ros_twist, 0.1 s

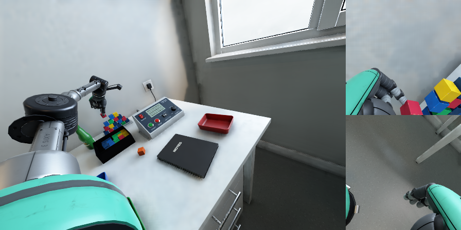R 168 -340 517, -33 0 -94, 94 0 -33, 96, tips 15 -12 123, 21 106 124, 4 106 125, -13 107 122, -28 104 102. L 314 896 892, -35 13 -93, -6 -99 -12, 11, tips 15 -28 124, 16 -64 125, 7 -45 63, -10 -43 56, -22 -42 51. Base. Head 48 15. Camera 232 69 1118, 50 72 -48, 69 -67 -28

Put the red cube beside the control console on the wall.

right_twist: {linear: {x: 0.000, y: 0.000, z: 0.000}, angular: {x: 0.00, y: 0.00, z: 0.00}}
right_gripper: {position: 0.096}
right_thumb: {thumb_x: 0.000, thumb_y: 0.000, thumb_z: 0.000}
right_index: {index_x: 0.000, index_y: 0.000, index_z: 0.000}
right_middle: {middle_x: 0.000, middle_y: 0.000, middle_z: 0.000}
right_ring: {ring_x: 0.000, ring_y: 0.000, ring_z: 0.000}
right_little: {little_x: 0.000, little_y: 0.000, little_z: 0.000}
left_twist: {linear: {x: -0.008, y: 0.009, z: -0.032}, angular: {x: 0.00, y: 0.00, z: 0.00}}
left_gripper: {position: 0.000}
left_thumb: {thumb_x: 0.000, thumb_y: 0.000, thumb_z: 0.000}
left_index: {index_x: 0.000, index_y: 0.000, index_z: 0.000}
left_middle: {middle_x: 0.000, middle_y: 0.000, middle_z: 0.000}
left_ring: {ring_x: 0.000, ring_y: 0.000, ring_z: 0.000}
left_little: {little_x: 0.000, little_y: 0.000, little_z: 0.000}
cmd_vel: {linear: {x: 0.000, y: 0.000}, angular: {z: 0.00}}
head: {pan: 0.00, tilt: 0.00}
